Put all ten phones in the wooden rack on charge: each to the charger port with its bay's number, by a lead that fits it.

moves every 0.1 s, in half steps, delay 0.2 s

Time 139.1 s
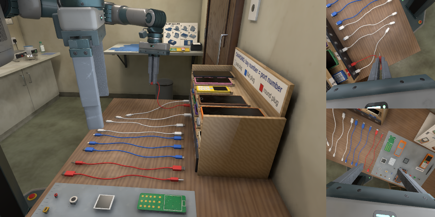C527 R469547336500600500518500402128e426448269 L489578463495599486407500536008e429507530

L532500496498448500500
L531502494500448500500
L530502496500446498500
L530502496500446498500e511500485
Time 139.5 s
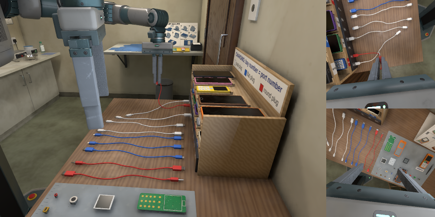C527 R469547336500600500518500402128e426448269 L494578462499599485400500508008e430507528

L530504496500446498500
L530504496500446500500
L530506496500446500500
L530508496500446500500
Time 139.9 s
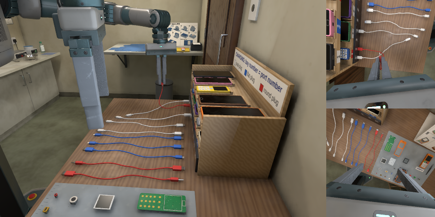C527 R469546336500600500518500402128e426447269 L499579462503599486402500479008e432507526

L530508496500446498500
L530508498500446498500
L530506498500448498500
L530508496500448500500e516502473
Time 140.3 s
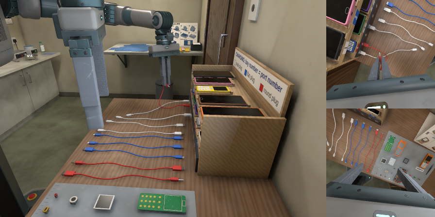C527 R469547336500600500518500402128e426447269 L504580461507599487412500452008e433508524

L532508496500448500500
L532510496500446500500
L532510498500446500500
L530510498500446498500
